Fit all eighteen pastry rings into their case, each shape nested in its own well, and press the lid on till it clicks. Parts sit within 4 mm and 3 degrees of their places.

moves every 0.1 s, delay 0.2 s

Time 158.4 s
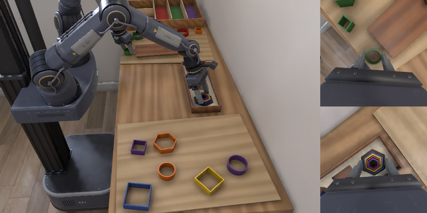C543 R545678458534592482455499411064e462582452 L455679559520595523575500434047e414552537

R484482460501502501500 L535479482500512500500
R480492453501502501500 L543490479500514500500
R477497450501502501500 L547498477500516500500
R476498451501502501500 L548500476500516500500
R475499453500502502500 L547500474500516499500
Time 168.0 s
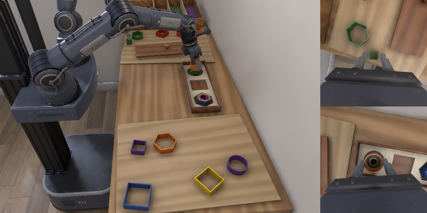C543 R542674512528595510532501405056e465591463 L453676590529595508528500404044e396553575

hold
R499500499 L498501499
R498502500499499500500 L498502499
R498504500 L499503499
R499504500500500500500 L500504499
R499504499 L500504499
R499503499 L499503499
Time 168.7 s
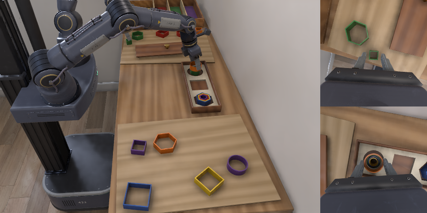C543 R542675512528596510533500405056e466591464 L453677590529595508528500404044e397553575

R499504500 L499503499
R499504500 L499503499
R498505500 L499503499500500501500
R498505499 L499503499
R499506499 L499503499
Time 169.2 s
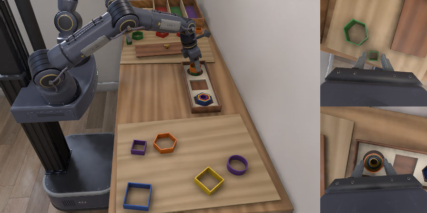C543 R542677513528595510532500405056e466592464 L453679590529595508528500404044e401554575

R499506499 L499503499
R499506499 L500503499
R499505499500500500514 L500503499500500500480
R499503499500500500508
L499500499
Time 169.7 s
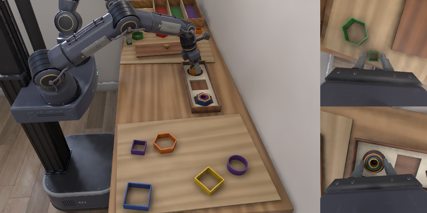C543 R542681513528595510532500405056e467593464 L453681590528596508528500404044e404554576

L499500499
hold
hold
L499499499
hold
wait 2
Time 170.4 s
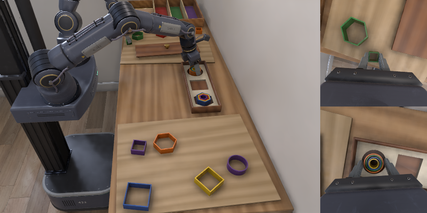C543 R542682513528596510532500405064e467594465 L453682590528596508528500404029e405554576

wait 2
R500487499 L500486499
R501475496 L502473497
R502467483500502499500 L510466487
R504472467500505499516 L520472475500501500500
R508482453501507498500 L530482464500502500500
R509494448501508498500 L534493458500503500500
